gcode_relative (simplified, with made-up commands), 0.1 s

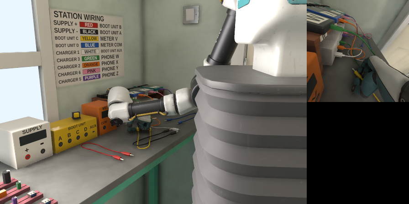R 346 -485 -3, 13 -30 -95, -77 -63 10, 8, tips 18 30 105, 18 62 108, 7 44 74, -10 40 66, -22 39 59. Base. Camera 200 522 361, 8 -97 -23, -100 -8 0

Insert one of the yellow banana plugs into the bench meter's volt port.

G91 G1 X0.0 Y0.0 Z0.0 A0.0 B0.0 C0.0 S5.4
M100 (index) 0.5 -1.2 0.1
